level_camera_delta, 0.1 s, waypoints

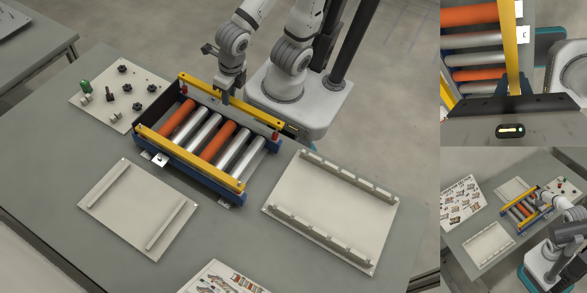R 43 755 671, 0 100 0, 55 0 84, 23. Base. Camera 1722, 2 84 55, 100 -2 0

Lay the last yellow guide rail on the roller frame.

R500504500500500500490 B500500501
